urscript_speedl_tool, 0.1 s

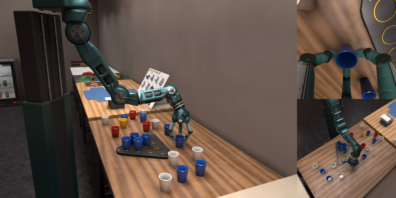R 172 514 1098, 0 100 0, -77 0 64, 48, tips 0 -33 152, 28 16 153, -27 16 153. Base. Camera 1352, 0 27 96, 100 -1 0

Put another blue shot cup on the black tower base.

speedl(in_tool([0.000, 0.000, 0.000, 0.00, 0.00, 0.00]), a=5)
rq_move(205)
set_thumb([0.000, 0.019, -0.010])
set_index([-0.027, -0.014, -0.011])
set_middle([0.033, -0.014, -0.011])
set_base([0.000, 0.000, 0.00])
